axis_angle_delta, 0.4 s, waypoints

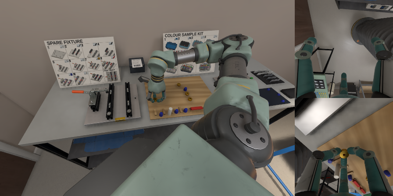R 354 -368 64, 0 0 -100, -11 -99 0, 19, tips 0 -17 146, 16 9 146, -15 9 146. L 307 332 324, 0 0 -100, 0 -100 0, 142, tips 0 82 147, 71 -41 147, -71 -41 147. Base. Head -43 49. Camera 81 -53 550, 48 -45 -75, -68 -74 0

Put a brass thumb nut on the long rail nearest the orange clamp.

right position: 2.5 5.7 1.8; rotation: 0.00 0.00 1.00 25.4; gripper: 0.4; thumb: 0.0 1.1 -0.5; index: -1.6 -0.8 -0.8; middle: 1.5 -0.8 -0.8
left position: 0.0 0.0 0.0
base: 0.0 0.0 0.0
